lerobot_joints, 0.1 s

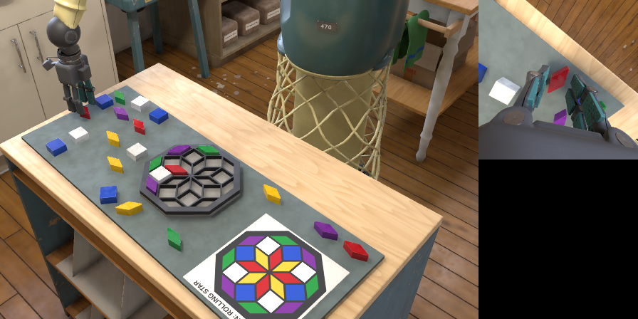R joints 147 31 -30 109 -14 -29 -114, 552 -640 54, -1 0 -100, -99 10 1, 42. Torso joints 655. Base. Camera 1649 229 987, -71 -25 -66, -32 95 -1
{"j1.pos": 147.2, "j2.pos": 31.1, "j3.pos": -29.5, "j4.pos": 108.8, "j5.pos": -13.6, "j6.pos": -28.7, "j7.pos": -113.5, "grip.pos": 37, "t1.pos": 654.8, "forward.pos": 0.0, "left.pos": 0.0, "turn_left.pos": 0.0}

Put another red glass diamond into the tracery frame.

{"j1.pos": 146.4, "j2.pos": 31.5, "j3.pos": -29.2, "j4.pos": 108.8, "j5.pos": -13.9, "j6.pos": -27.9, "j7.pos": -113.6, "grip.pos": 37, "t1.pos": 654.9, "forward.pos": 0.2, "left.pos": 0.0, "turn_left.pos": 0.0}
